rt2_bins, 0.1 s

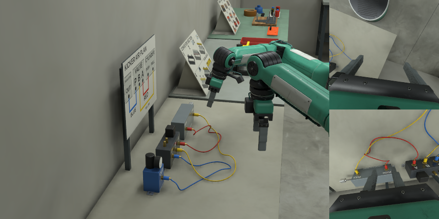R 572 -354 181, 25 -4 -97, 18 98 1, 39. L 454 298 346, 0 0 -100, 0 100 0, 110. Base. Camera 632 1483 936, 7 -92 -39, -100 -7 -2

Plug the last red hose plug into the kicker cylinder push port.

0 128 128 128 128 128 128 166 128 128 128 128 128 128 0 128 128 128
